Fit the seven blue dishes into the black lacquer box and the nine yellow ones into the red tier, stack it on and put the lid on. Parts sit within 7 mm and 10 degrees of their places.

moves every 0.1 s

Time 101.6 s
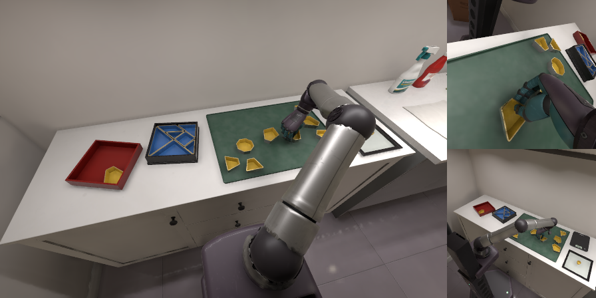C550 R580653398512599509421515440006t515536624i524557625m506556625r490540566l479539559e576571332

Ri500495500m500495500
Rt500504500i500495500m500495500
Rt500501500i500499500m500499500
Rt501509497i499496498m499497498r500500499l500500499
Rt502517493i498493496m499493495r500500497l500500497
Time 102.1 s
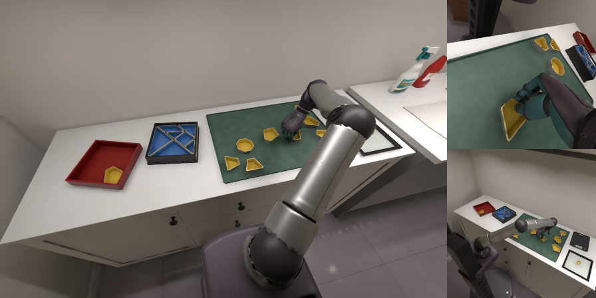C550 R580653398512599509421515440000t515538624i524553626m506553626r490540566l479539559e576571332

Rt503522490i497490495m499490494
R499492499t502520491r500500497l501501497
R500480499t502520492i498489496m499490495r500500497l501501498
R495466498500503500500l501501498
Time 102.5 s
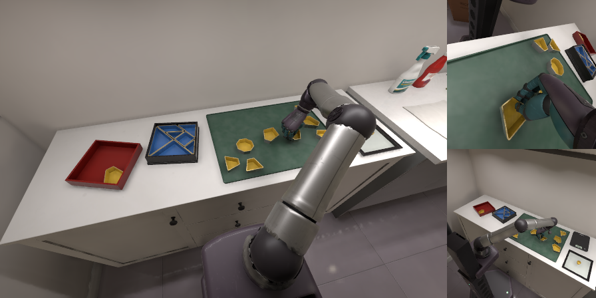C550 R580651398511599509421514440000t515540623i523553625m506552625r490540562l479540556e576570331

R486453496500508500500r500500497l500500498
R467452493500515500500
R444460490500520500500r500501497l500500498
R425474488500523500500
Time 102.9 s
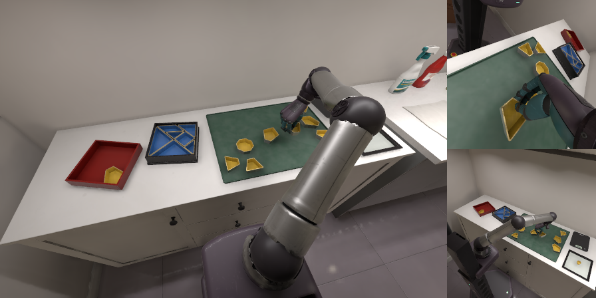C550 R572638397513599507414515451000t515539624i524552625m505552625r490540559l478540553e572561326

R414485486500524500500
R410493485500525500500r500501498l500501498
R408498484500526500500
R408501483500526500500
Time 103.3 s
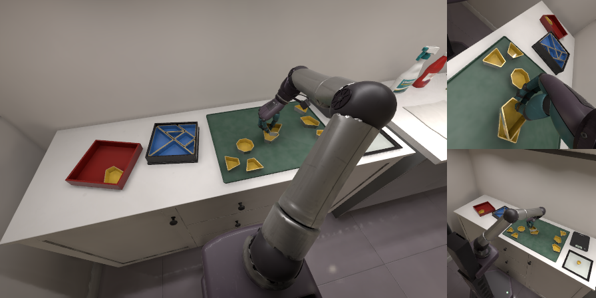C550 R545634393515599503404515475000t515539624i524552625m505552625r490542557l478541551e563548319

R408503482500526501500
R409502483501525501500r500502499
R409500486501525501500
R410499487501525500500
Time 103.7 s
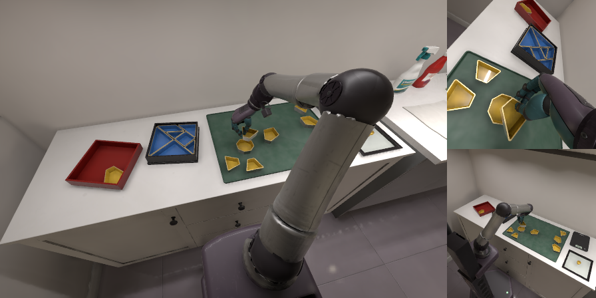C550 R516635387515599499401515503000t515539624i524552625m505552625r490543556l478541551e552540314

R410498484501526500500
R411498482501526501500
R412500480501526501500
R412500481501525501500
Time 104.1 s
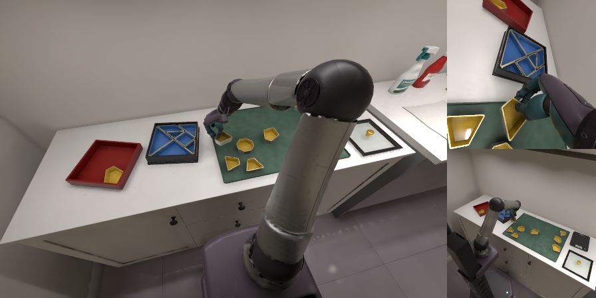C550 R488635382515599495406515530000t515539624i524552625m505552625r490543556l478541551e539536310

R412500482500525501500
R411499482500525501500
R411500483501525500500
R412501483501526500500
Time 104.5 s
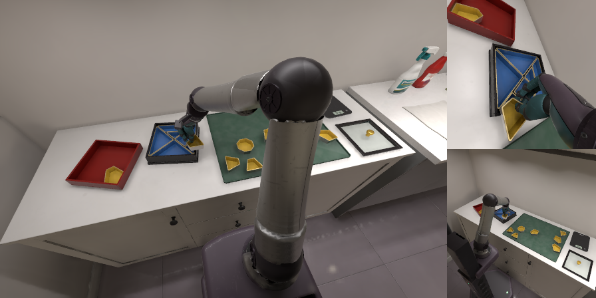C550 R460635377513599491418516555000t515539624i524552625m505552625r490543556l478541551e523535308

R412501483501526500500
R411500483501526501500
R410498484501525501500
R409497483501525501500
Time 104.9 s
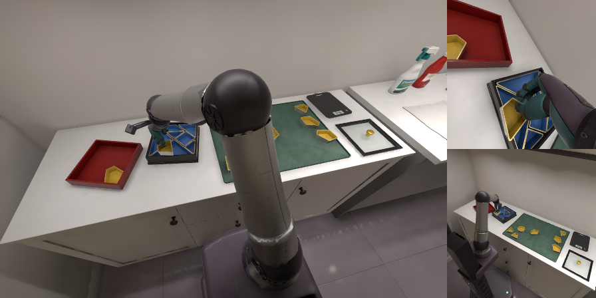C550 R432636372510599488436516575000t515539624i524552625m505552625r490543556l478541551e502538305

R410497483501525500500
R415498483501525500500
R422498485501523500500
R435499487501519500500t501521491i496489495
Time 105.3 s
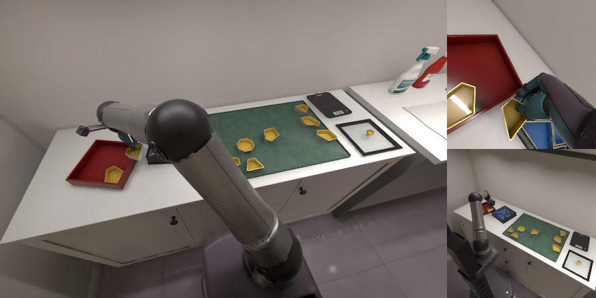C550 R404636367507599486458516590000t515539624i524552625m505552625r490543556l478541551e481548300

R449499490501514500500
R466499493501509501500
hold
hold
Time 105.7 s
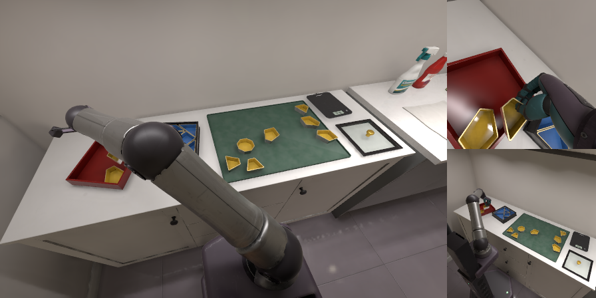C550 R391636364505599486470515594000t514540624i522552625m505552625r490543556l478541551e471556299

R499499499500501500500
hold
hold
hold
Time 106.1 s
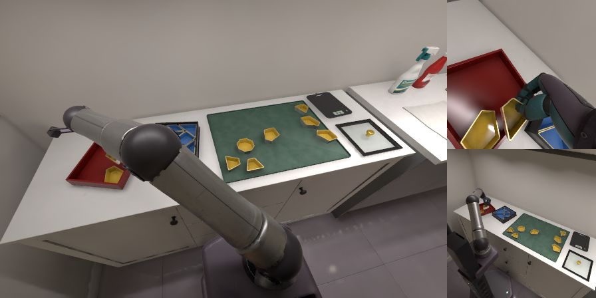C550 R390636364505599486471515595000t514540624i522552625m505552625r490543556l478541551e470557299

R505508498501500501500
R507518498
R508526497502500501500
R506528498
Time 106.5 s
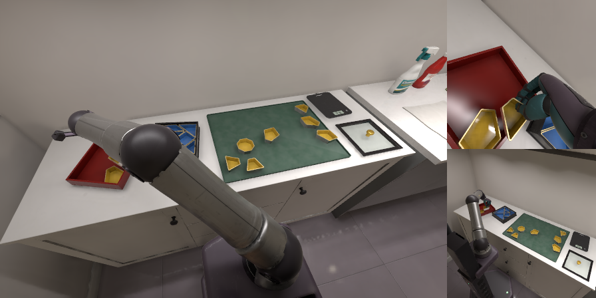C550 R391640364504599487471514595000t514540624i522552625m505552625r490543556l478541551e470557298

R504527499
R503524500
R503520501
R502516500
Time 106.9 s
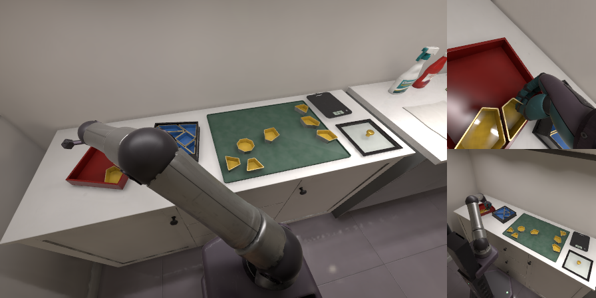C550 R392648364504599488471513595000t514540624i522552625m505552625r490543556l478541551e468559298

R502511500
hold
hold
hold
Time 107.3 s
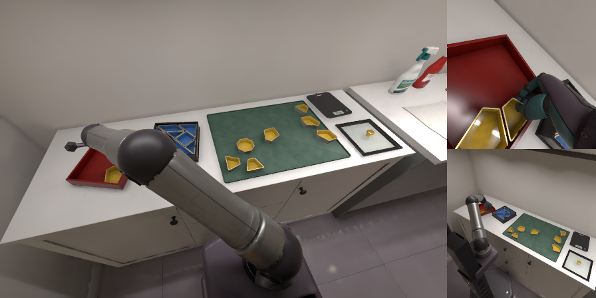C550 R392651364504599488471513595000t514540624i522552625m505552625r490543556l478541551e467560298

Rt501515494i499492497m500493496
Rt500505498i500497499m500497499
Rt500499500i500501500m500501500
Rt500497500i500503500m500503500
Rt500495500i499505500m500505500
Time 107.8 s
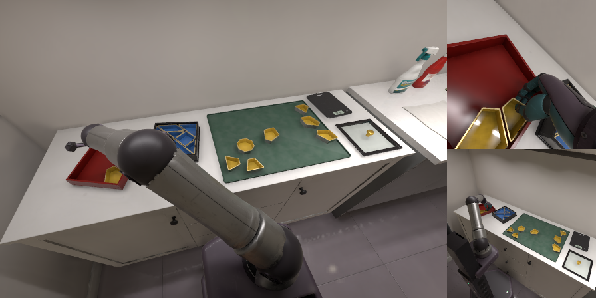C550 R392651364504599488471513595001t514537624i522554625m505554625r490543556l478541551e467560298

Rt500494500i500508500m501508500r500498504l500499504
Rt501496500i501506500l500499503
Rr500498507l501498506
R501496499l501500503
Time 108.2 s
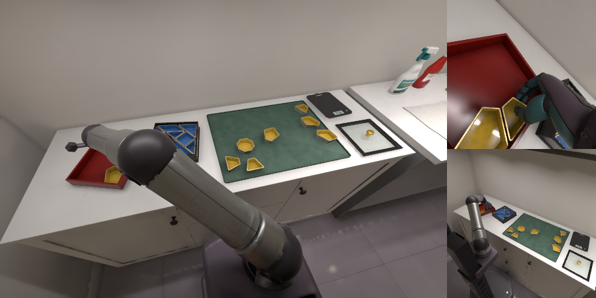C550 R392652364504599488471513595014t515532624i523561625m506561625r490541560l478540554e467560298

R503484499i501501500m501500500l500500503
R508470500500502500500r500500502l500500502
R523459504500505500500r500500502
R540458510500508500500r500500502
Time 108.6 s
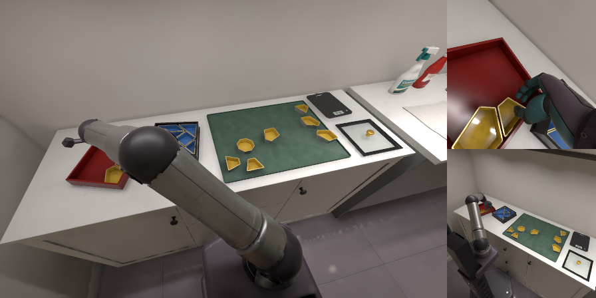C550 R394645364504599488473513595014t515532624i524562625m506561625r490541564l478540558e470556297

R560468516499511500500l500500501
R575481520499512500500r500499501
R584492523499513500500r500499501l501500501
R588497524499513499500
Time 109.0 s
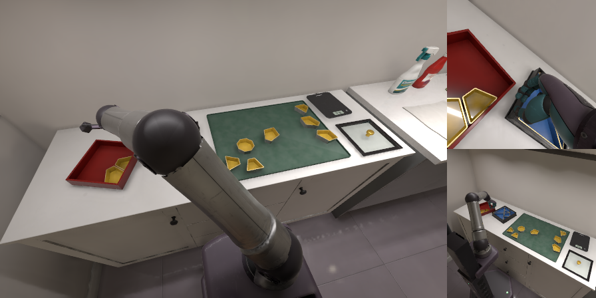C550 R414637371502599487484513598014t515532624i524562625m506561625r490540566l478540559e481546296

R589499525499513499500
R589500524499513500500
R589500524499513500500
R588499523500513500500
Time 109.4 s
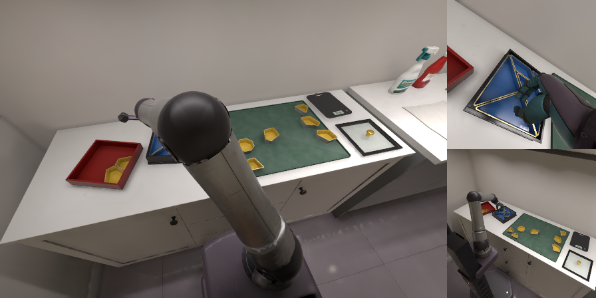C550 R442637379500599485499515599014t515532624i524562625m506561625r490540566l479539559e492539296

R588500524500513500500
R588501524499513500500
R588501525499513499500
R586499525499513499500
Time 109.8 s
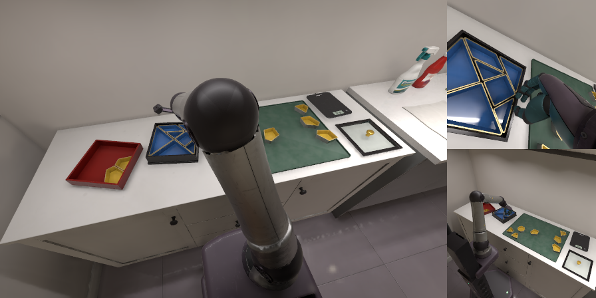C550 R469637387498599485513515598014t515532624i524562625m506561625r490540566l479539559e500536298

R587499524500513500500
R588500523500513500500
R589501523500513500500
R588502523499513500500
